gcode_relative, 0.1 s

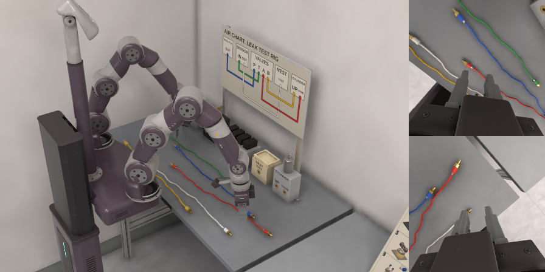R 329 -428 144, 9 -7 -99, -58 -82 0, 32. L 399 100 163, 8 6 -100, 58 -81 0, 32. Base. Camera -612 -1555 1438, 47 69 -55, 83 -56 0

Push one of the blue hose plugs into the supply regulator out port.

T1 G91 G1 X13.1 Y10.6 Z-6.5 A-0.5 B-0.8 C-3.9 S31.5
T2 G91 G1 X7.2 Y11.1 Z-7.4 A0.5 B-0.7 C4.0 S32.3
